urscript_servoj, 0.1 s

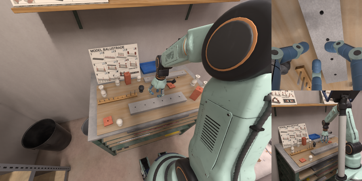R joints 7 13 113 1 46 -143, 417 -51 121, 0 -1 -100, -72 69 0, 32, tips 0 -24 146, 21 12 146, -21 12 146. Torso joints 280. Base. Head -14 50. Camera 47 191 646, 62 -16 -77, -24 -97 0
servoj([0.1161, 0.2263, 1.9725, 0.0130, 0.8097, -2.4981])
rq_move(197)
set_thumb([0.000, -0.024, 0.146])
set_index([0.021, 0.012, 0.146])
set_middle([-0.021, 0.012, 0.146])
set_torso([0.280])
set_base([0.000, 0.000, 0.0000])
set_head([-0.2440, 0.8717])

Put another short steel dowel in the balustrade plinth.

servoj([0.0052, 0.2305, 1.9613, 0.0045, 0.8145, -2.4434])
rq_move(198)
set_index([0.021, 0.012, 0.147])
set_base([0.000, 0.000, 0.0001])
set_head([-0.2443, 0.8733])
